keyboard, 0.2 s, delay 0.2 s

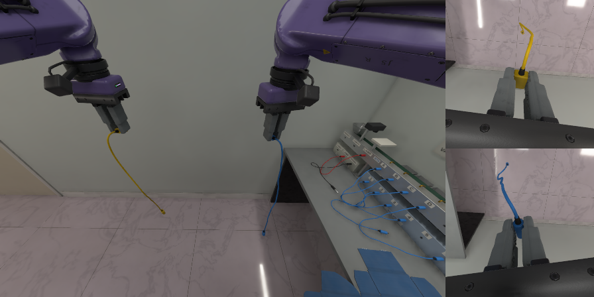R 127 206 324, -1 100 3, -97 0 -24, 13. L -272 196 342, 0 100 3, -99 -1 11, 17. Base. Head 0 38. Camera 787, 0 62 79, 100 0 0

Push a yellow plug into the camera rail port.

R> x13 L> x17 B 2 0 0.0
